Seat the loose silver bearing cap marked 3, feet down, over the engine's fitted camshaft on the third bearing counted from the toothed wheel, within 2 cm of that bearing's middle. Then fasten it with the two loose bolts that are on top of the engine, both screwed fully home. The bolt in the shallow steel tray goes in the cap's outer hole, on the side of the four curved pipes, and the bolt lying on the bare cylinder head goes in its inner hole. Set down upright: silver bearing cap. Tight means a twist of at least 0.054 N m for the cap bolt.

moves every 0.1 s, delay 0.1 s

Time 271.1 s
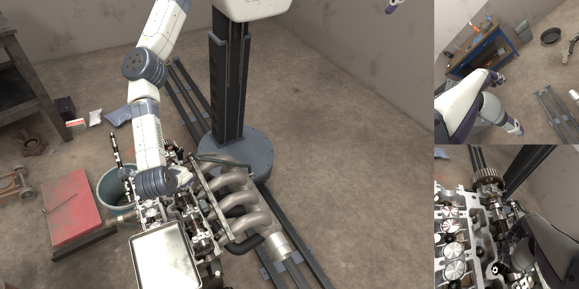C547 R469682369500600500532500595000t517536606i518558608m506543574r491540566l478539559e453603416 L594553376500600500457500590096t515512623i521394624m504394625r487393622l472396602e625554450

R500500500500504500500t501500498i501497498m500500499r500500499
R500501499500522500500m500500497r500500498l501500498
R499501498500542500500t500503498i500496498r500500497
R498501498500554500500i500496499m500500497r500500497l501500497
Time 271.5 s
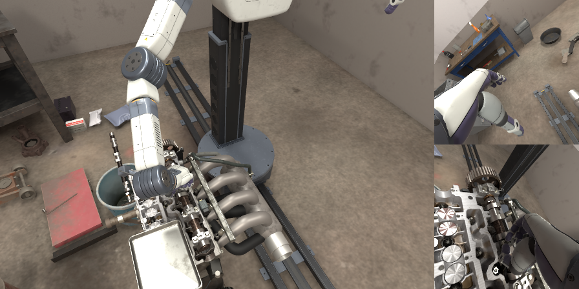C547 R470682369500600500550500586000t518535605i519557607m506543572r491540565l479539558e449604420 L594553376500600500457500590096t515512623i521394624m504394625r487393622l472396602e625554450

R498500498500556500500m500500497e461505534
R498500499500556500500t501503500i501496499r499501498l500501498
R498501499499556500500t501504499i501495498m500500497r499501498l500501498
R497501499499556499500t501505498i501494497r500501497
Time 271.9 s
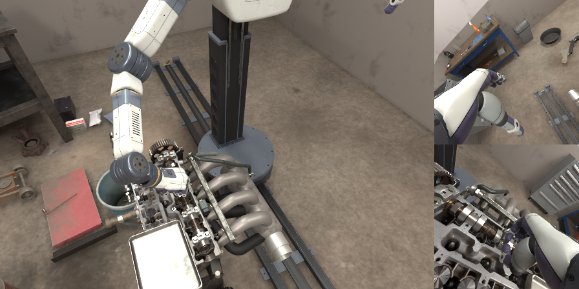C547 R469682369499600501597501525000t517536605i519556607m506543569r490540562l479540555e433606435 L594553376500600500457500590096t515512623i521394624m504394625r487393622l472396602e625554450

R497501500499556499500t501506498m500501497l500501498e465493542
R498501500500551499500t501507497i501493497r500501497l500501498
R498501500500545500500m500501498l500501498
R499502501500540500500m500501498l500501498e487498524
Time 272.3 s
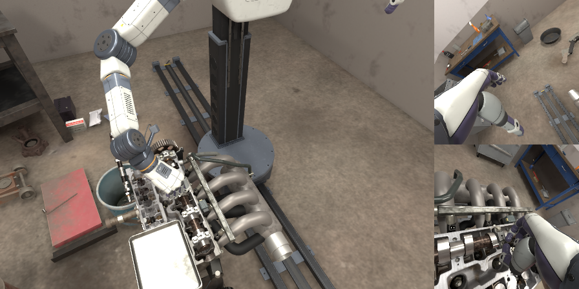C547 R468682368500600501588501452000t517536606i519556608m506544565r490541558l479541553e422602449 L594553376500600500457500590096t515512623i521394624m504394625r487393622l472396602e625554450

R500502501499538500500r500501498e500517531
R500502501499538499500e511531536
R500502501500540500500
R501502501500543500500e537546536
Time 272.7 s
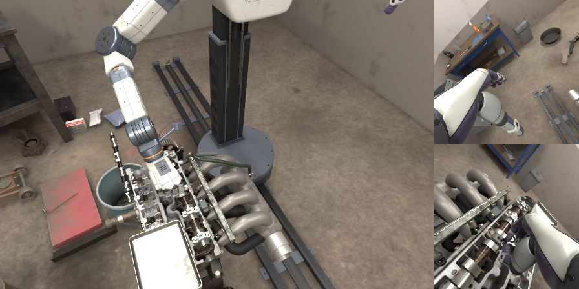C547 R468682368500600500549500413000t517535606i519555608m506545564r490542556l478542551e425612462 L594553376500600500457500590096t515512623i521394624m504394625r487393622l472396602e625554450

R501502501500546500500
R501501501500550500500
R501501501500555501500
R502502501500556501500
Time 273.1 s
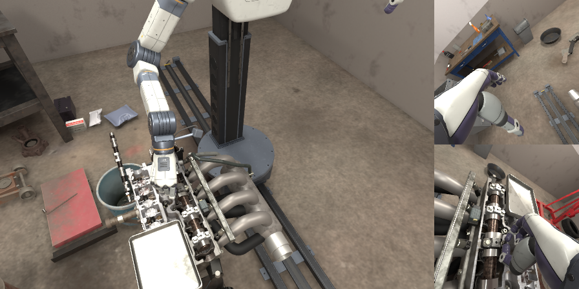C547 R467682369501600500484500401000t517535606i519555608m506545564r490542556l478542551e449631473 L594553376500600500457500590096t515512623i521394624m504394625r487393622l472396602e625554450

R502502501501557501500e572524489
R503502501501556501500e552511474
R504502500501556501500e532501463
R503502500501556501500e529496457
